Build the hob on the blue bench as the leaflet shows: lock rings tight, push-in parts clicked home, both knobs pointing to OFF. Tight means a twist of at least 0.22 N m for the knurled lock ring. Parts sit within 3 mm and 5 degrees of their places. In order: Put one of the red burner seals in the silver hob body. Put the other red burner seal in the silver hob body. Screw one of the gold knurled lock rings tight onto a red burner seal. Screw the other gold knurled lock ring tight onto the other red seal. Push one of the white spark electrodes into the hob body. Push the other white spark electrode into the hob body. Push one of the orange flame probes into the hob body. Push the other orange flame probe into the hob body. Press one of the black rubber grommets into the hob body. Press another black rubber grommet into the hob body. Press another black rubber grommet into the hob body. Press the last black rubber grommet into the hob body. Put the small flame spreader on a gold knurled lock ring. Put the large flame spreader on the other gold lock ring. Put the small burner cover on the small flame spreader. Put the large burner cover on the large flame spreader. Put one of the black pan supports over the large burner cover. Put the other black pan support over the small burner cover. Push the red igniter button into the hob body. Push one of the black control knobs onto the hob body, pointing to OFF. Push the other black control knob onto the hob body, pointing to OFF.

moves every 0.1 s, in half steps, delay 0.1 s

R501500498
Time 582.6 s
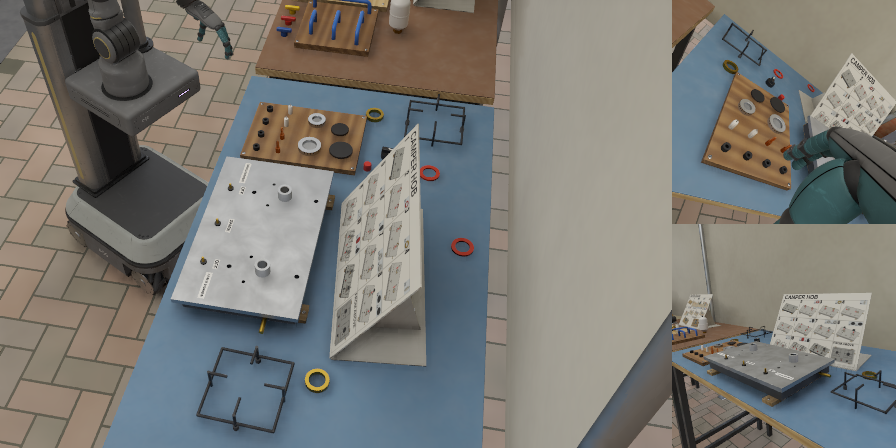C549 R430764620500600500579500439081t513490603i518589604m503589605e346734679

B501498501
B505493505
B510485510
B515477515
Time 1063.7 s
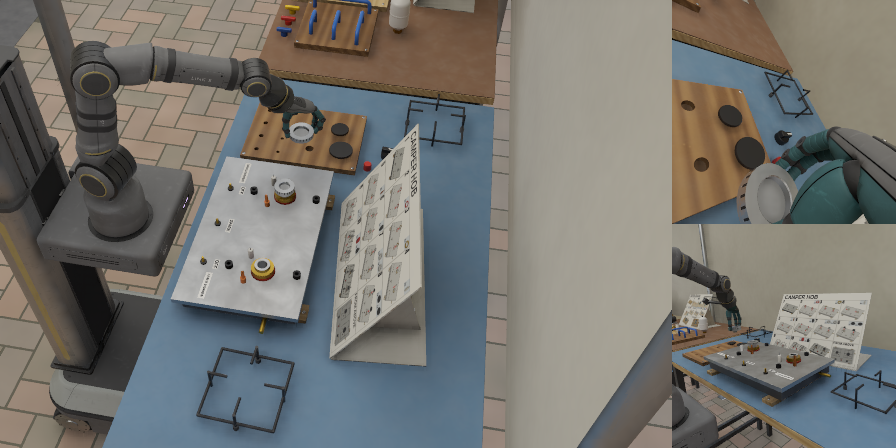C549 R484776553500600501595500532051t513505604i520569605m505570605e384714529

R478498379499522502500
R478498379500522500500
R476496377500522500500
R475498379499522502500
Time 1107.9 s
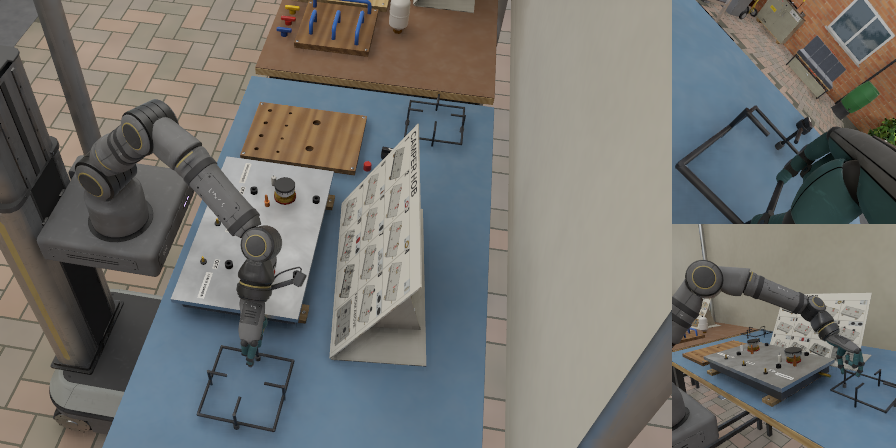C549 R466797423498600490478490403022t513515604i512561605m505538552e415728504

R498484499
R500484500
R502484501
R502484501
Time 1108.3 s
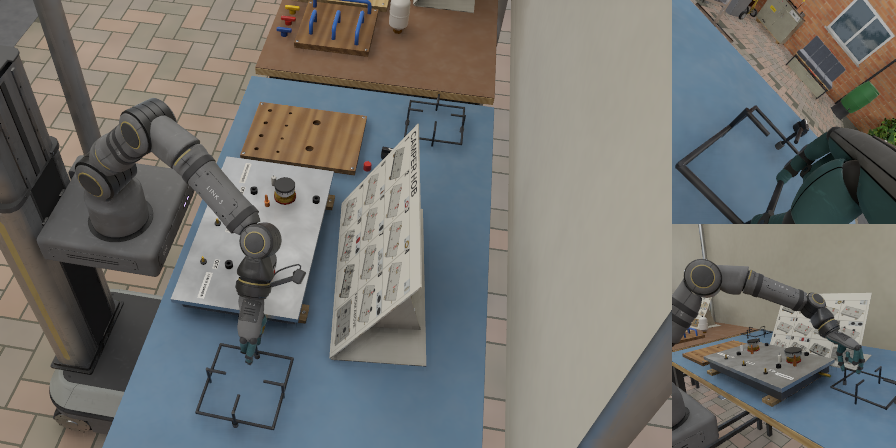C549 R466794423498600491478490403022t513515604i512561605m505538552e414728504

R500484500
R500486500
R500486500
R500490500
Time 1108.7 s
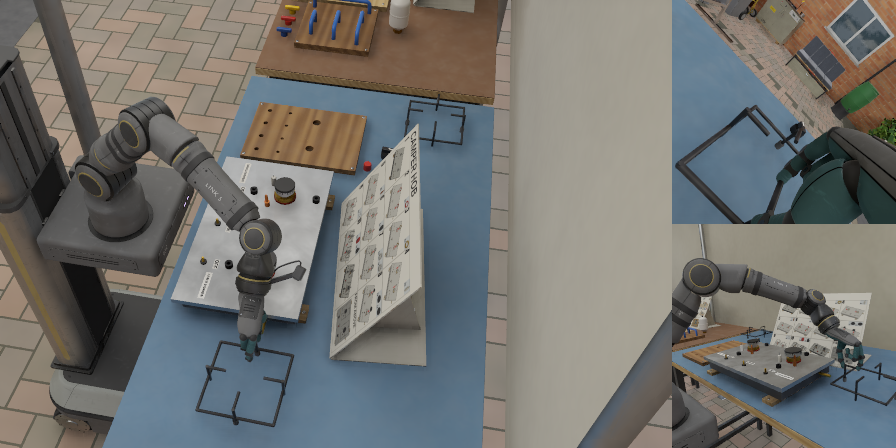C549 R466792423498600491478490403022t513515604i512561605m505538552e414727505

hold
hold
R500490500
R500480500t500517497
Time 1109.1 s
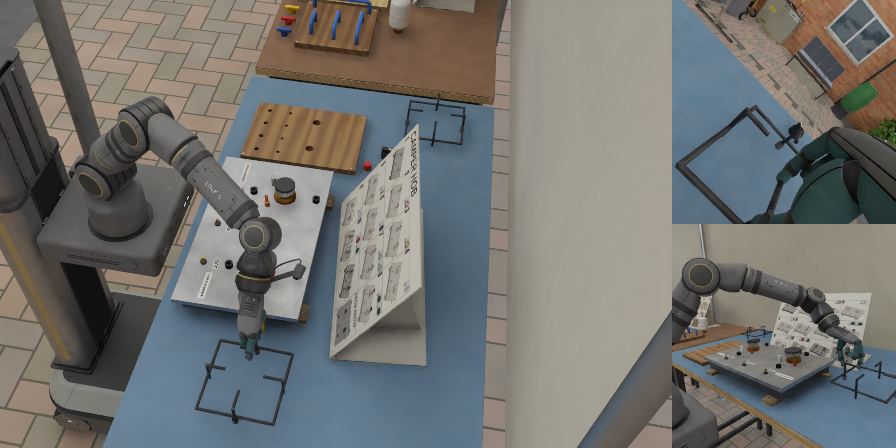C549 R466791423498600491478490403022t513515604i512561605m505538552e414727505

R500460500
R503446500
R503434500
R503430500
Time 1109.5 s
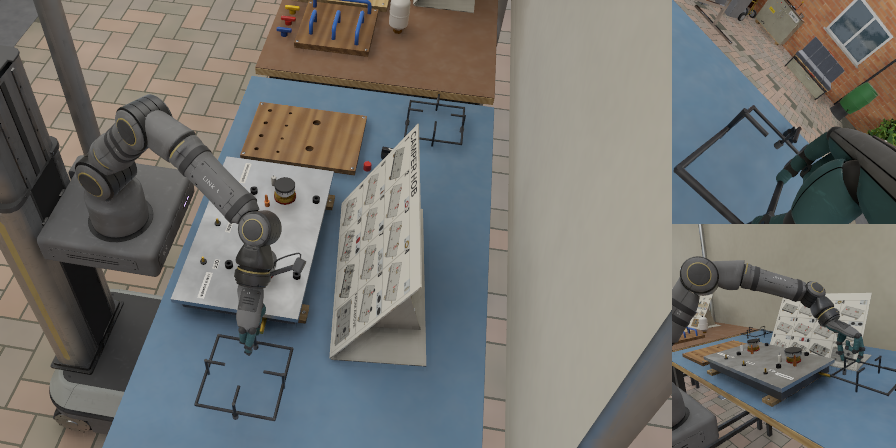C549 R466784423498600491478490403022t512515605i512561605m505538552e412726505

R500426500
R500428503
R500436510
R501446521
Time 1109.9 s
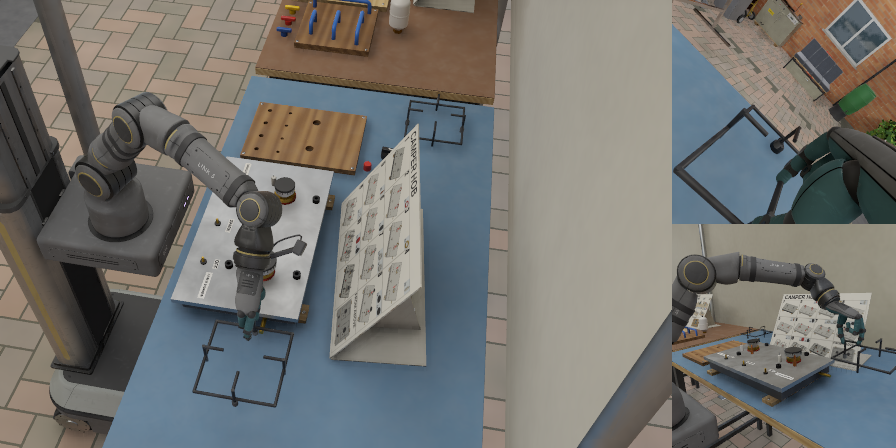C549 R466771423498600491479490403022t512515605i512561605m505538552e411725506

R500464538
R501478552497500500500
R502492567
R504496571t502518496i502483496
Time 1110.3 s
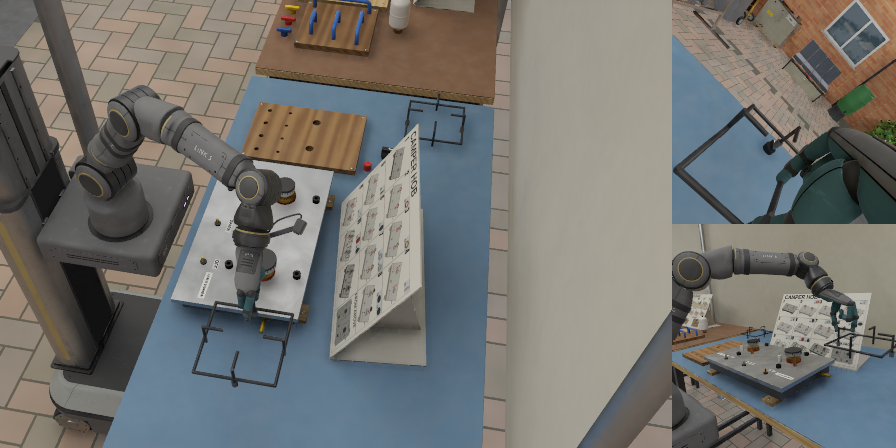C549 R466765431498599490479490403022t512515605i512561605m505538552e408722510

R506500572
R506500572500498500500
R506500572
R507498570499498502500
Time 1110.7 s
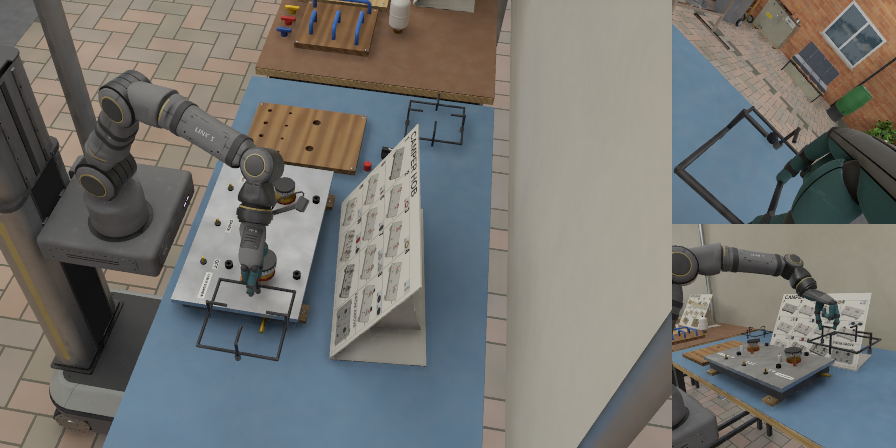C549 R467765444498599489479489403022t512516604i512562605m505538552e403719516

R505498569
R507500568
R504500568
R505498569500498500500
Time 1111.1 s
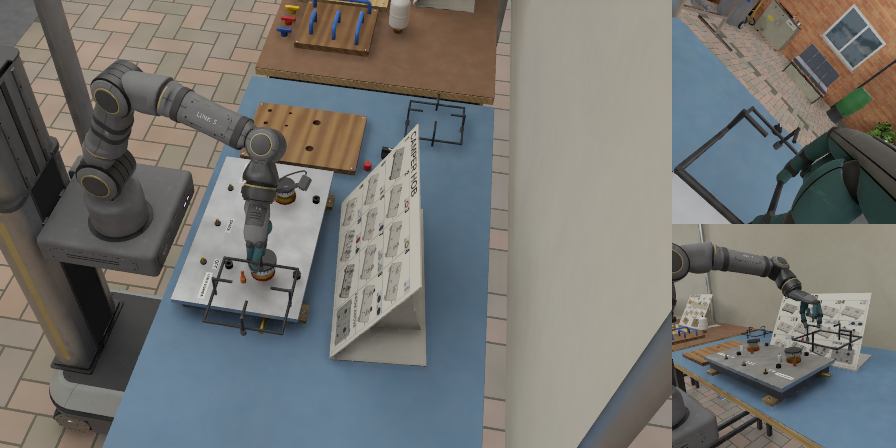C549 R468765458498599489480488403021t512516604i512562605m505538552e400717520

R505498569499498502500
R505498569
R504500573
R503498572
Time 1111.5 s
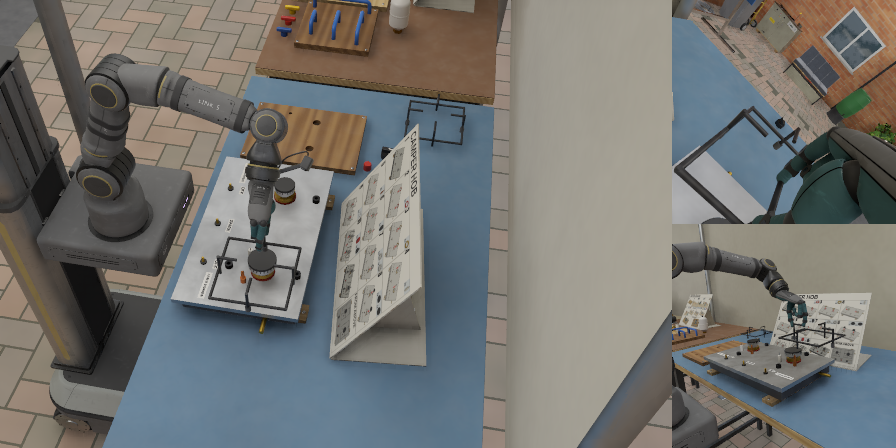C549 R469765470498599488481488403021t512516604i512562605m505538552e397716522

R503502569497498500500
R503506562t503517496
R503522549
R503536534
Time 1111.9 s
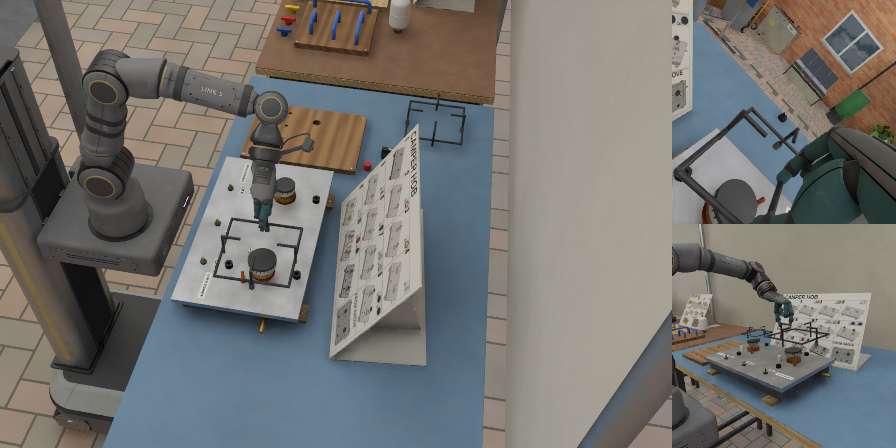C549 R470766482498599487482486403015t513520604i513557605m505538552e395715524

R503554518502500501500t500510498i501491497
R505558507i501494499
R501486496500500500500t498493504i499506504m500499510
R498464493t499494503i499506504
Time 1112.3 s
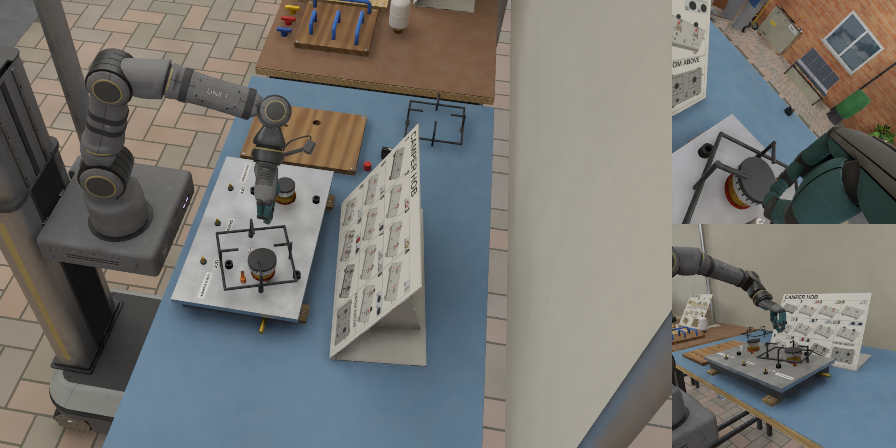C549 R470775486497599487482487403000t514533601i515543602m505538553e397716525

Rt499497503i499503503
Rt500503501i500498501
Rt499505500i500495500
Rt500503500i500498500
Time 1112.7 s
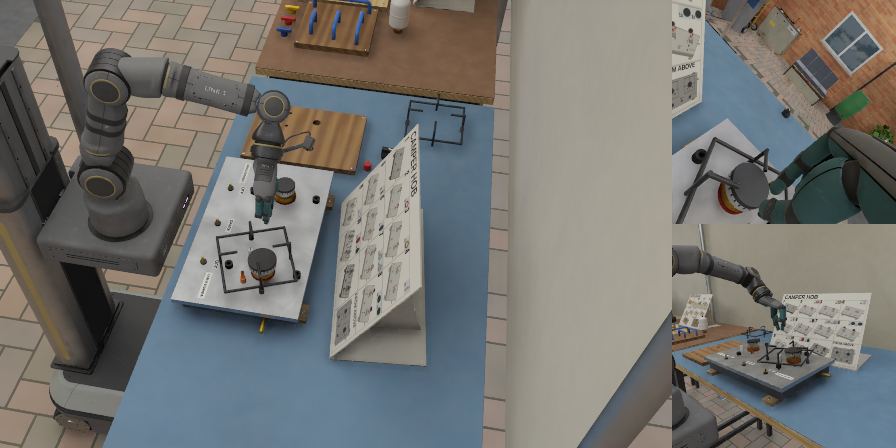C549 R470770485498599487482486403000t513530605i514547606m505537562e396716524

R499502502500498500500t500501500i500501500
R496504502500494500500t500499500
R491506505500486500500t500494500i499507500
R484510507500478500500t500499500i500501500
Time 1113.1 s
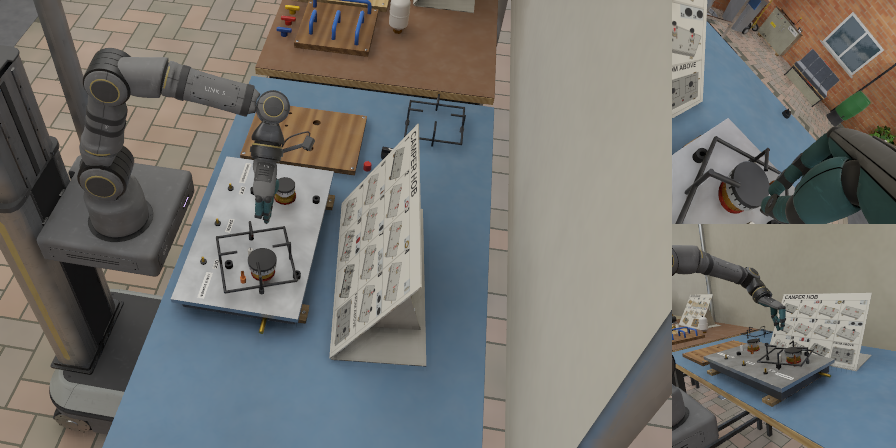C549 R469770485498599486484486402000t513531605i514547606m505537562e394715525

R478512508500474500500t500495500i499506500
R475514508500472500500t500499500i500502500
R475514508500470500500t500494500i499507500
R477514509502470501500t500499500i500502500
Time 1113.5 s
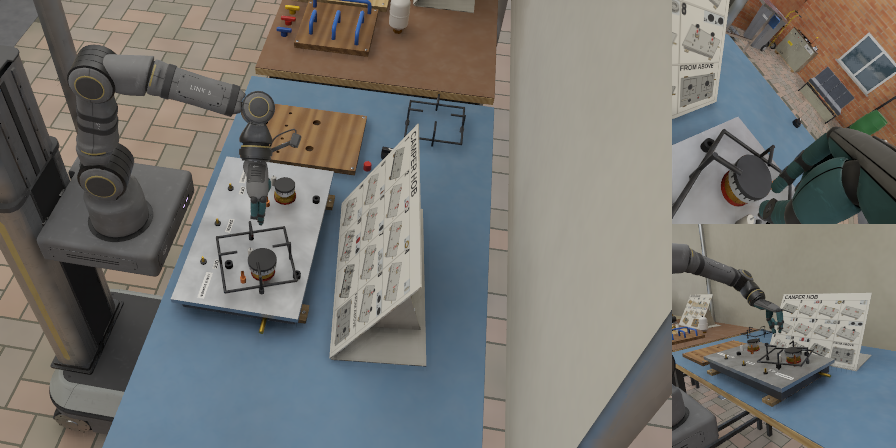C549 R465772487501599486500486401005t513527605i513552606m505537562e385714525

R478516508502470501500t500494500i500505500
R481518508502472501500t500490500i500509500
R486524504500480500500t500485500i500514500
R493530502t500487500i500513500
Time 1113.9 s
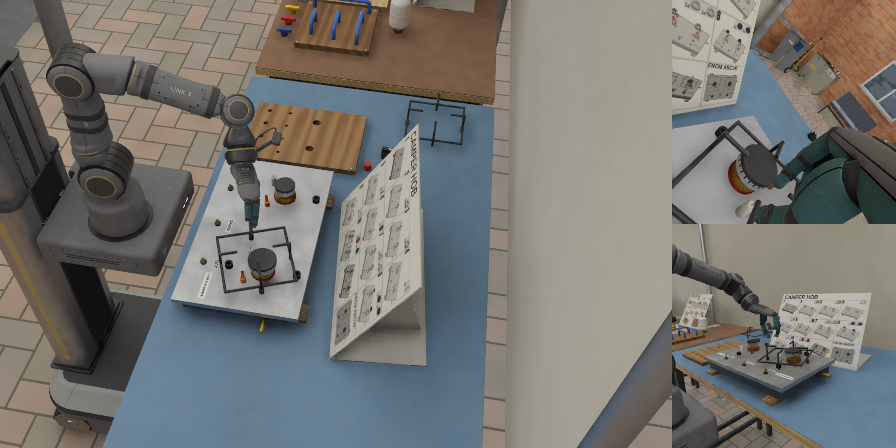C549 R461776489503599487519486403016t513519605i513560606m505537562e377713525

R498536499
R500536500
R498530499
R500520500
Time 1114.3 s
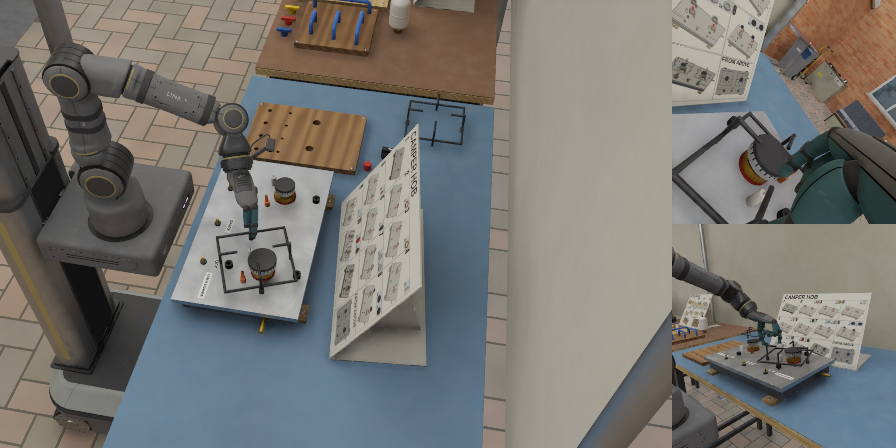C549 R461782489503599487521486403032t512509605i513570606m505537562e378713525

R501512498
hold
hold
hold
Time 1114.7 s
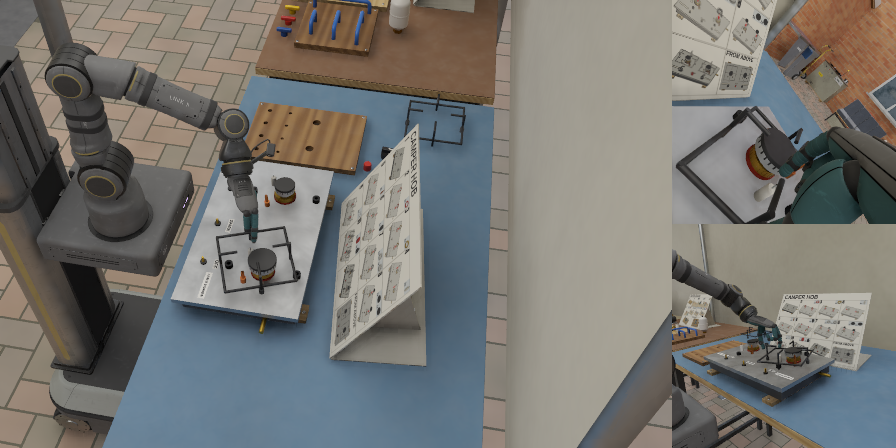C549 R461784489503599487521486403032t512509605i513570606m505537562e378713525

Rt500503500i500497500
Rt500505500
Rt500502500i500500499
Rt500502500i500498500
Rt500506499i500494499m500500498
Rt500503500i500496500m500499500
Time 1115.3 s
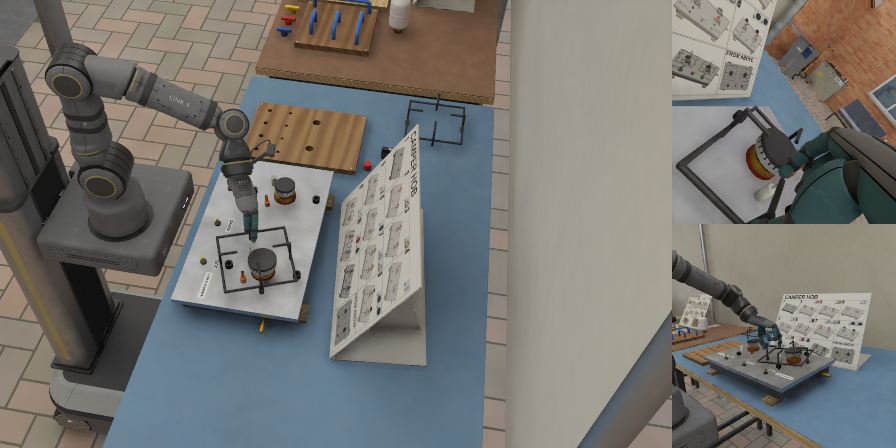C549 R461784489503599487521486403026t513513605i513566605m505537562e378713525

Rt500501500i500495500m500500501
Rt500499500i500496500m500500501
Rt500499500i500498500
Rt500505500i500497500
R500500500t501509499i501493499m500500497
Rt501510499i501492499
Rt501510498i501490498
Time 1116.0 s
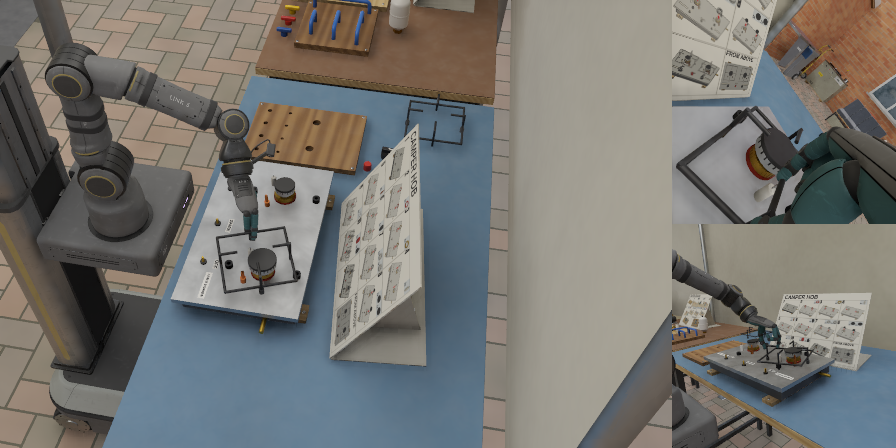C549 R461784489503599487521486403022t513515605i513562605m505537561e378713525

Rm500500497
hold
Rt500509499m500500497
hold
Rm500500497
R500498500
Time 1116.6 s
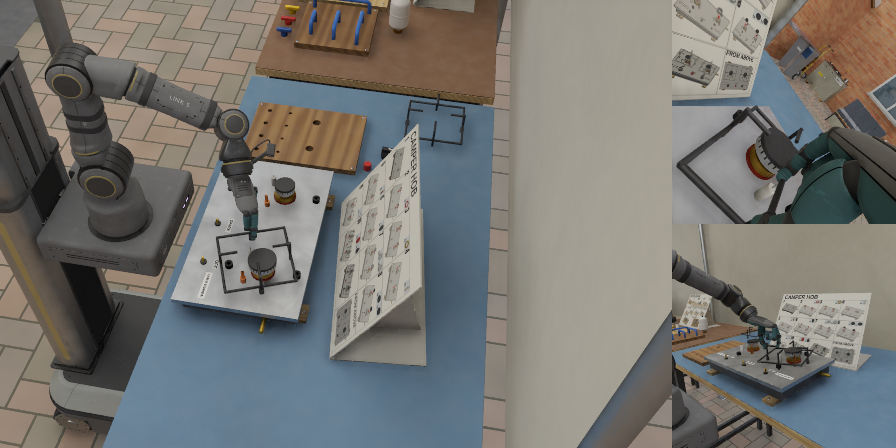C549 R461784489503599487521486403022t513515605i513562605m505537556e378713525

R500496500
R500492500m500501498
R501486498
R503482500
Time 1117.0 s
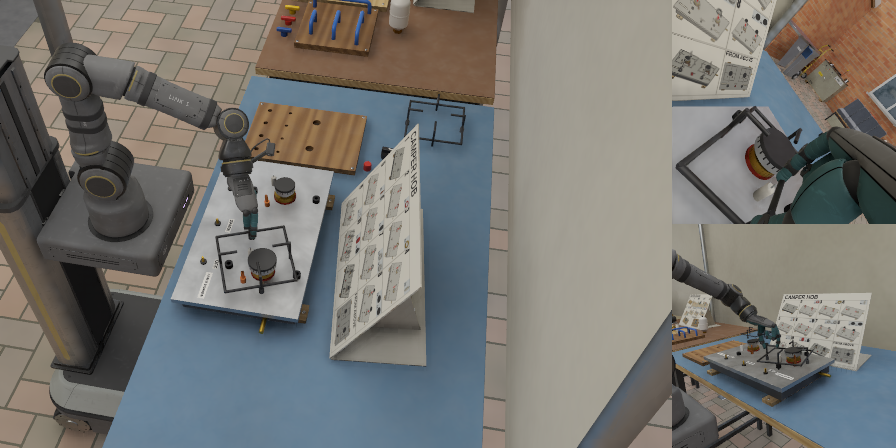C549 R461783489503599487521486403022t513515605i513562605m505537553e378713525

R507482498500506500500
R511486496500512500500
R515490491500518500500
R517494488500522500500
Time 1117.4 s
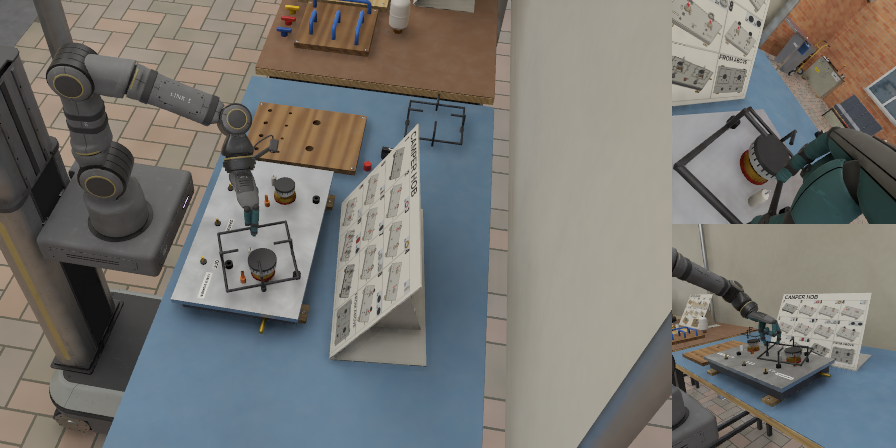C549 R462780489502599487515487402022t513515605i513562605m505538553e380713525

R520496488500526500500
R522498489500526500500
R522498489503526500500
R520496488501526498500
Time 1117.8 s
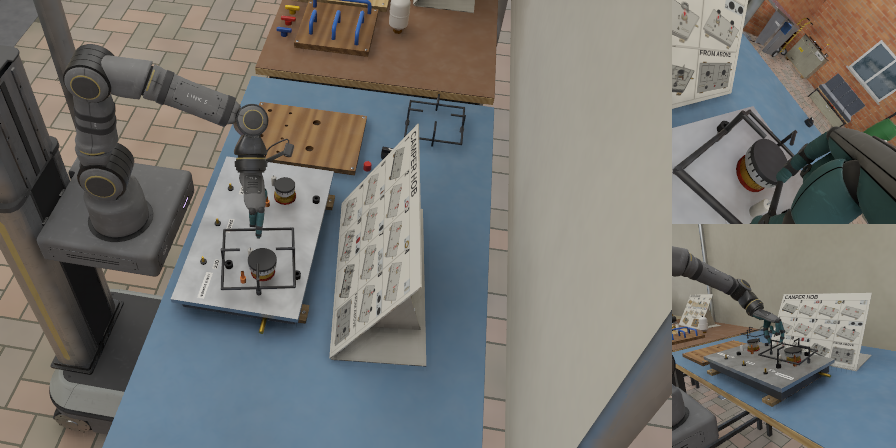C549 R466780487500599488499488401022t513515605i513562605m505538553e389714525

R519496487501524498500
R516496490500520500500
R512498492500516500500
R508498496500510500500
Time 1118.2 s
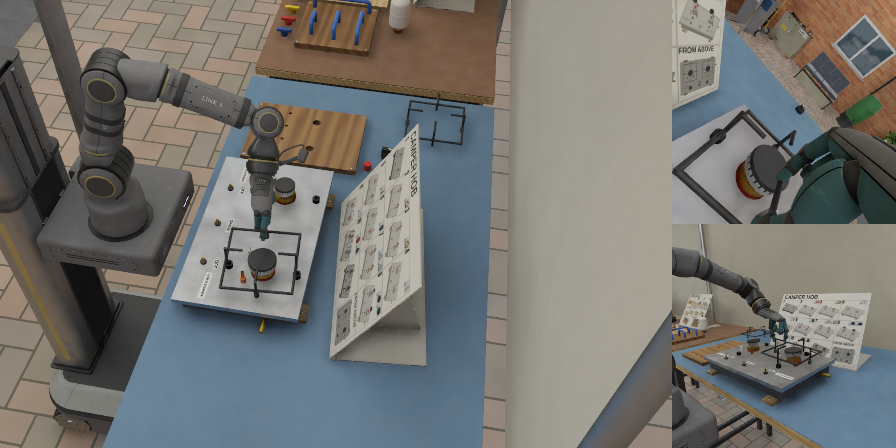C549 R469780485499599489485489402022t513515605i513562605m505538553e396715524

hold
R501498498
Rt500509499i500492499
Rt500506499i500496500
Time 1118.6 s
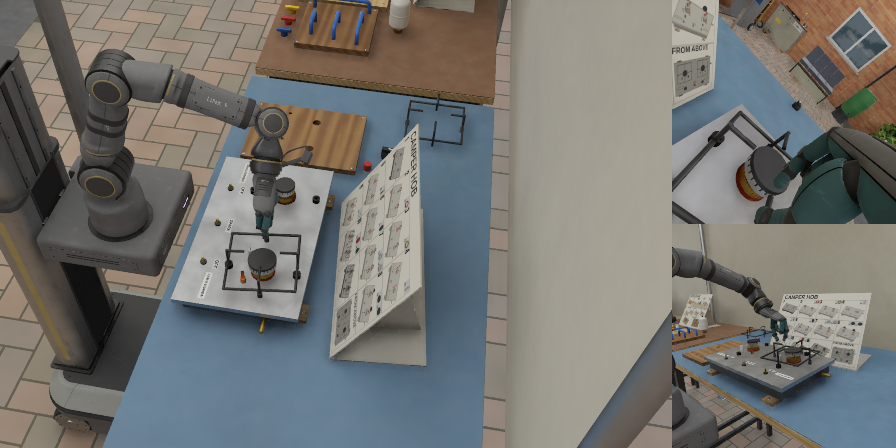C549 R469780485499599489483489402008t513524603i514552604m505538553e397716524

Rt500497501i499505502m500499504
Rt499501501i499500501m500499510
hold
Rt500504500i500496500
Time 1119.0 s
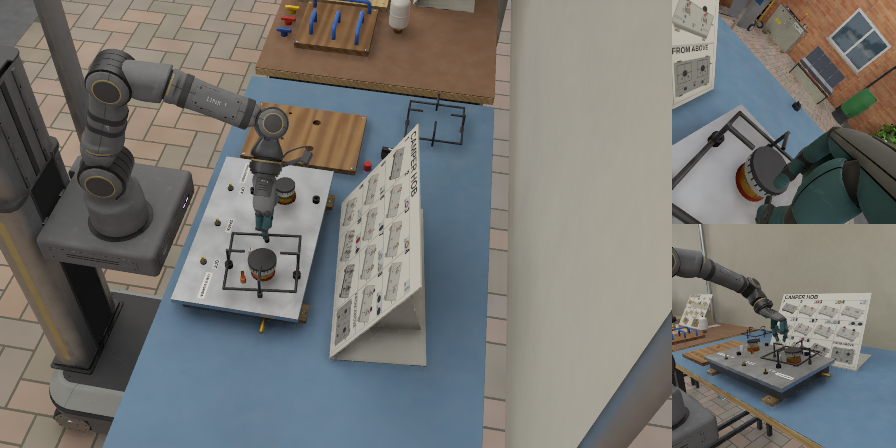C549 R469780485499599489483489402007t513525604i513554605m505536561e397716524

Rt500505500i500496500
Ri500496500
Rt500504500i501496500
Rt500504500i500496500
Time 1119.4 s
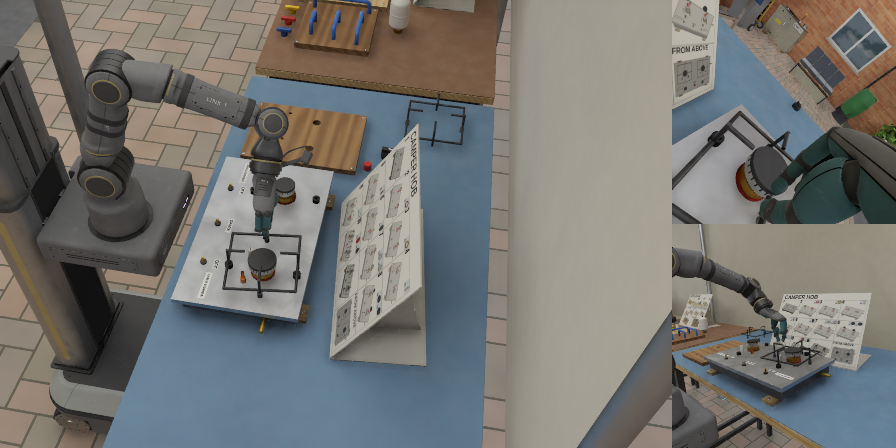C549 R469780485499599489483489402001t513530604i513549605m505537563e396716524

Rt500504500i500496500
Rt500504500i500496500
hold
R501496498t500496500i500504500
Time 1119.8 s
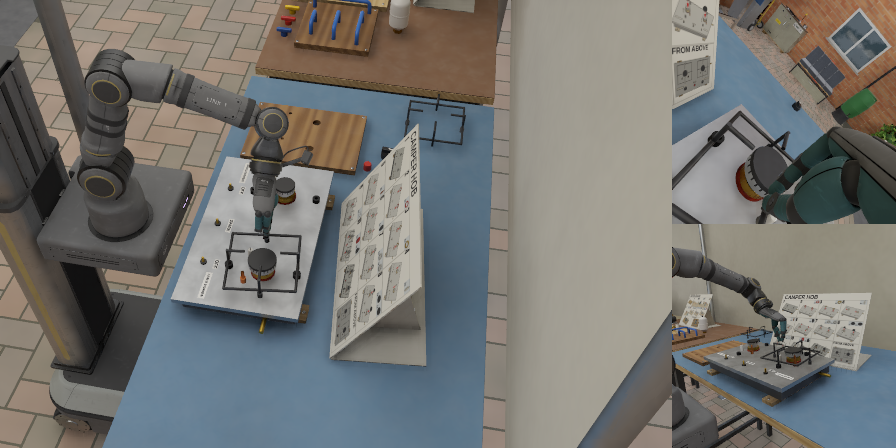C549 R469780485499599489483489402000t513534604i514545606m505537563e396716524

R500488500t500497500i500503500
R501476498t500494500i499506500
R503466497501500498500t500493500i499507500
R506466489502498491500t500495500i499505500
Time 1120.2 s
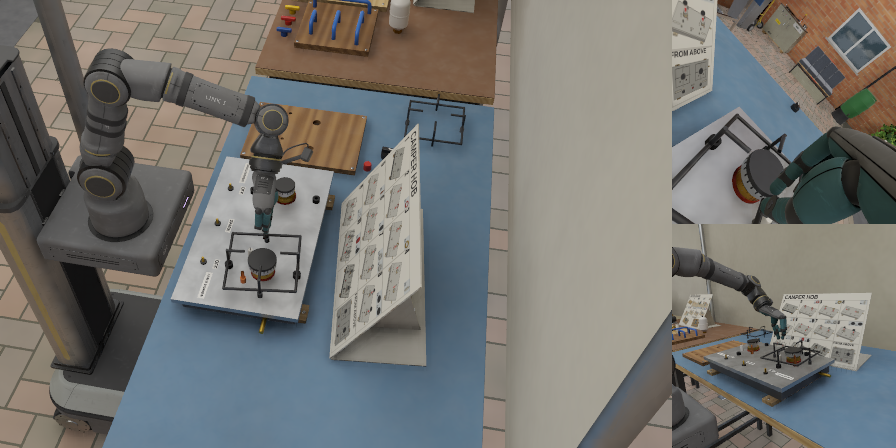C549 R469776485499599489483489402003t513528604i513551605m505537563e396715524

R512472482503494484500t500494500i500506500
R516482474505490478500i500504500
R520488470505488475500t500495500i500506500
R521492465506488474500t500496500
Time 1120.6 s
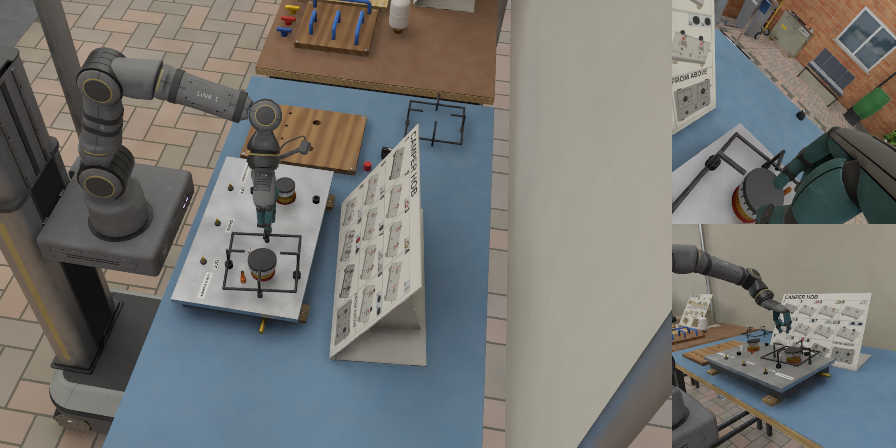C549 R472772481511599492487493401012t513522604i513557605m505537563e392715524

R522492467506490474500t500495500i500505500
R523494469506490474500t500495500i500504500
R521494471506490474500t500495500i500505500
R517494476505492478500t500496500
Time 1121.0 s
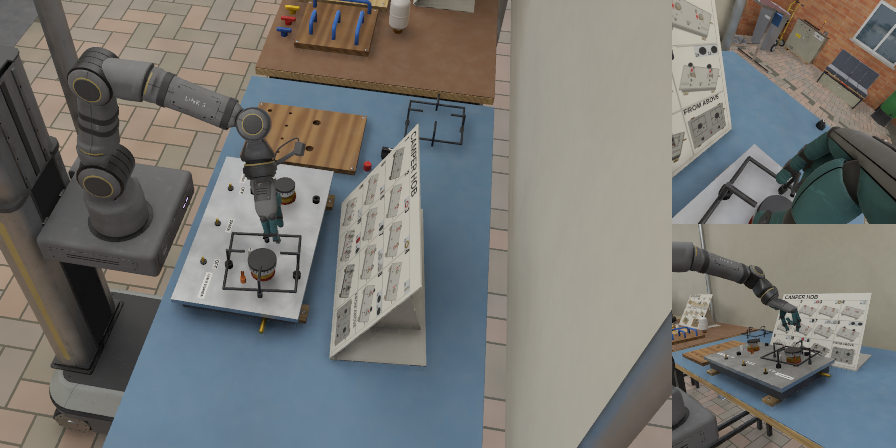C549 R477771476528596497493498400020t513517604i513562605m505537563e389714523

R514496480504494485500t500491500i500508500
R509498489502496491500t500487500i500512500
Rt500484500i500515500
hold
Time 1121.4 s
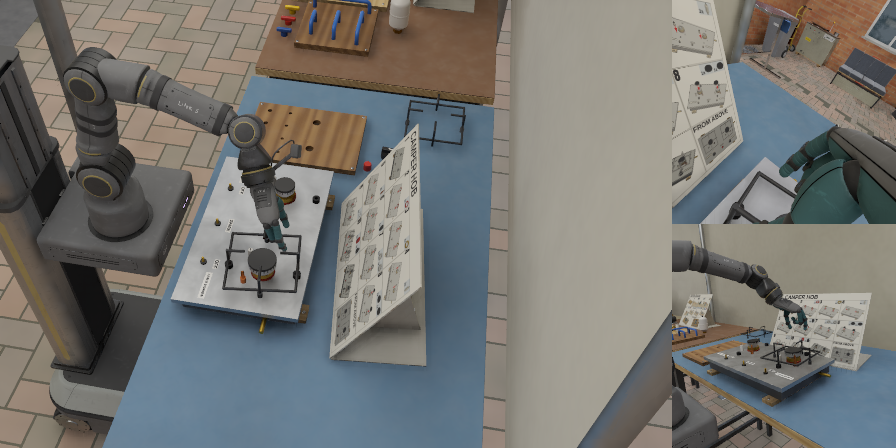C549 R479770473534594499496501400042t512502605i513577606m505537563e388714523

hold
hold
hold
Ri500501500
Rt500498500i502503500m499501511
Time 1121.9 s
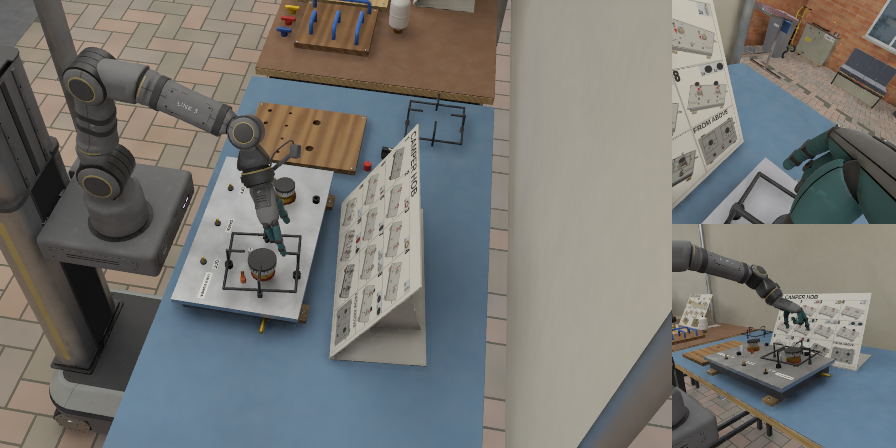C549 R479770473535594499496501400048t512498604i513580605m505537563e388714523

Rt500495500i505506500m499510529
Rt500493499i506507499m499535539
Rt500494499i505505499m501547530
Ri503503499m501542514
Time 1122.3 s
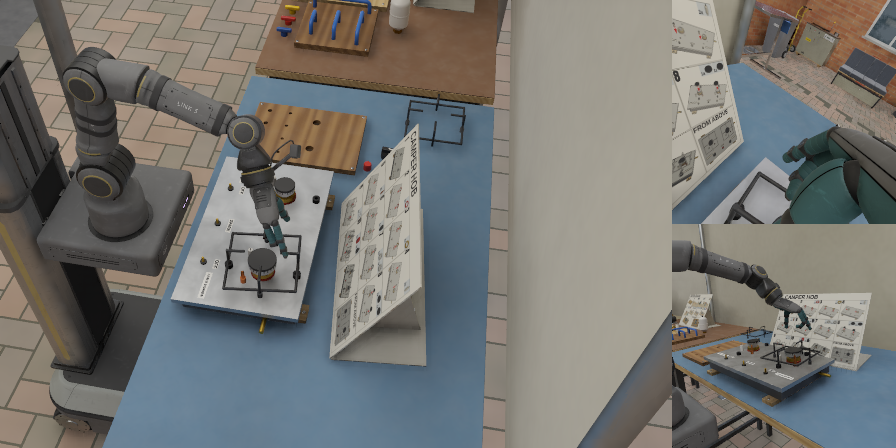C549 R479770473535594499496501400073t512491604i519588605m504565603e388714523

Rm501522502
Rm500510499
Ri500498501m500501499
R501502498t500502501
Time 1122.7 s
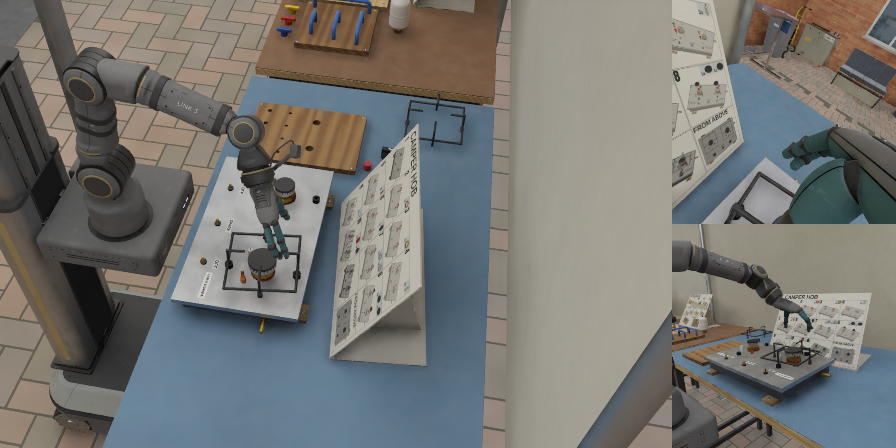C549 R479770473535594499496501400081t512490603i520589604m505588605e388714523

R503504497t500504501i500497501m500499500
R504510498t500509501i500494500m500494500
R503516500t500506501i500495500m500494500
R500522500t501509500i500491500m500489500
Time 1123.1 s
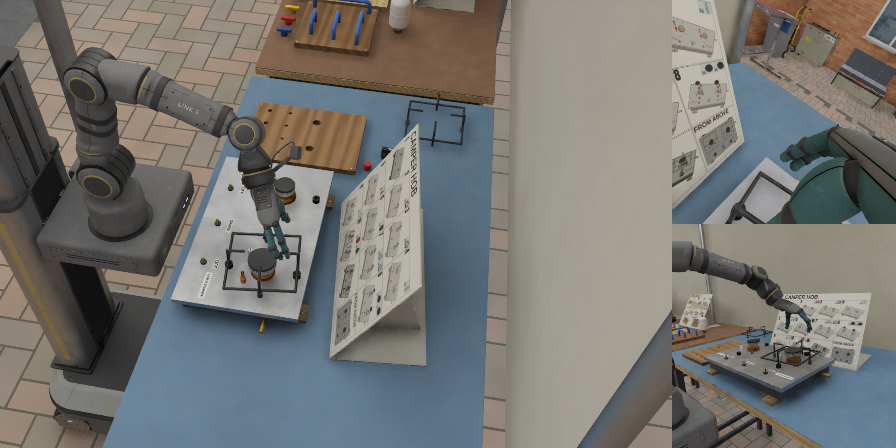C549 R479772473535594499496501400072t512497605i520582605m505582605e388714523

R500524500t501509500i500488500m500488500
R501524498t500507499i500488500m500488500
R501524498t500506499i500489500m500488500
R500526497499500502500t500509499i500489500m500488500
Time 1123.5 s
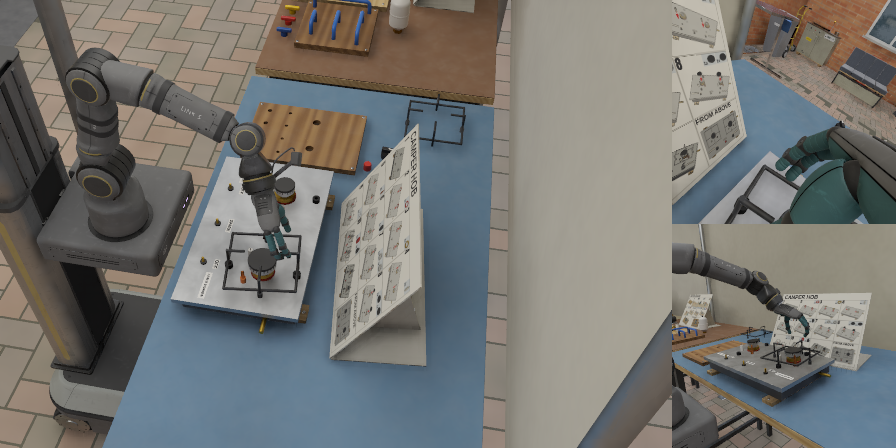C549 R479776473534594499496501400051t513505605i520569605m505569605e389714523

R498526499t500511500i500495500m500495500
R498526499t500511500i500495500m500495500
R500526500t499500500i500498500m500499500
R501522498t500507499i500493499m500494499
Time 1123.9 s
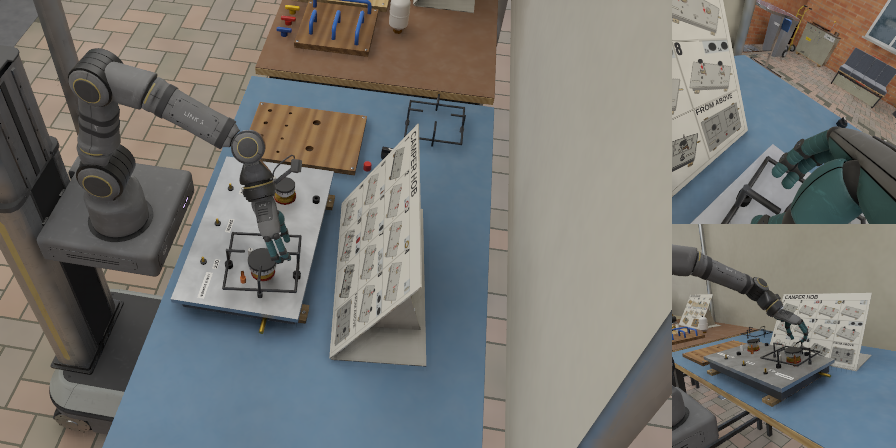C549 R479782473534594499496500400033t513515605i520561605m505561605e390714523

R501516498t500502500i500497500m500498500
Rt500504500i500497500m500497500
Rt500503500i500499500
Rt501516496i499492498m500493498
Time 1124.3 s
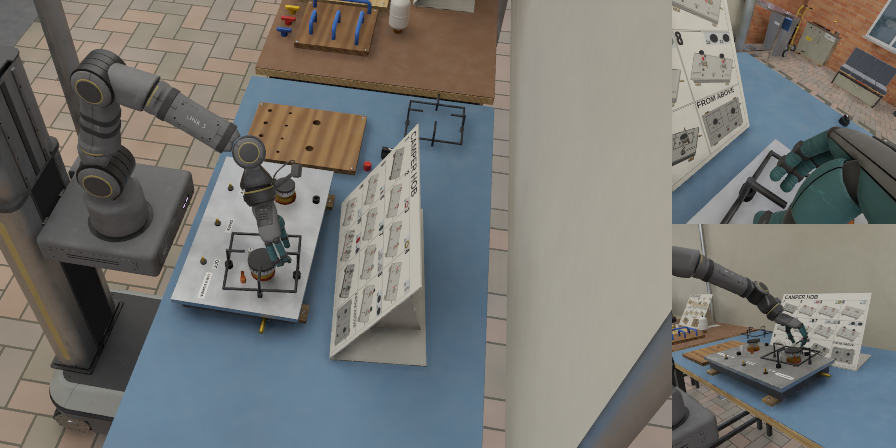C549 R479783473534594499496500400026t513519604i520558605m505558605e391715522

Rt500502500i501500500m501500500
Rt501506499i500497500m500497500
Rt500494502i501504501m500503501
hold
Rt499497501i500501501m500501501
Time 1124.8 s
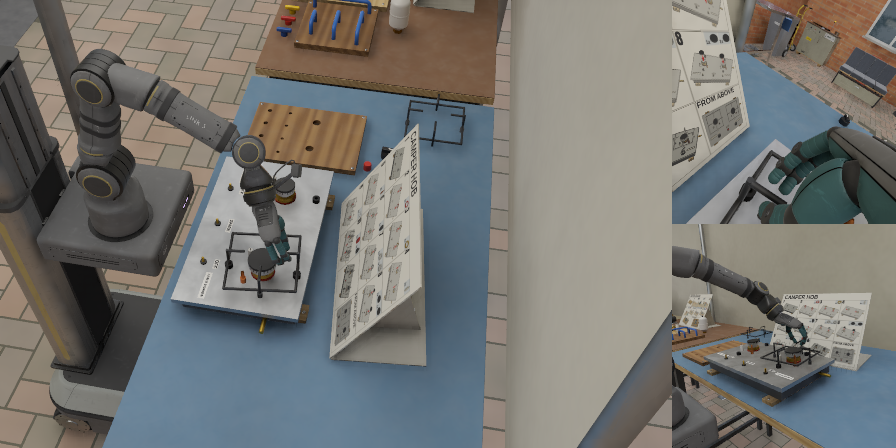C549 R479783473534594499496500400018t513525604i520556605m505556605e391715522

Rt500501500
Rt500510498i499495499m500496499
R500498500t500503500i500496500m500497500
Rt500506499i500495499m500496499
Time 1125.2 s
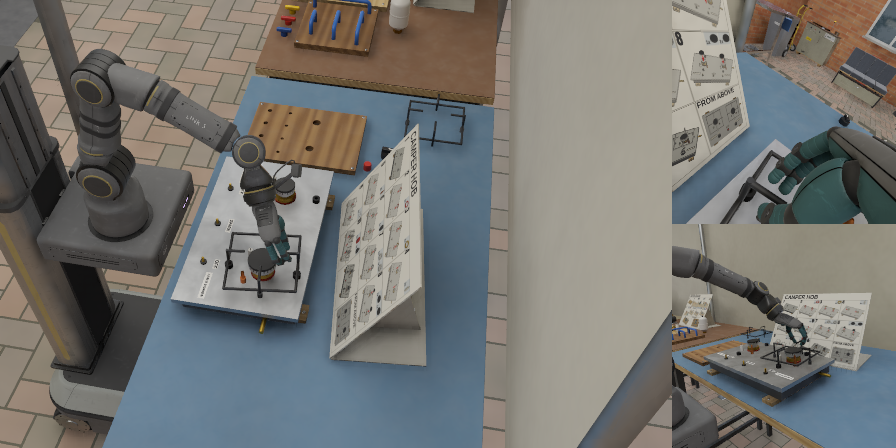C549 R479783473534594499496500400013t513528604i520553605m505554605e391715522

Rt501514495i499491497m500493497
Rt500498501i500499500m500500501
Rt500497502i500498501m500497501
Rt499494502i500503501m500503501
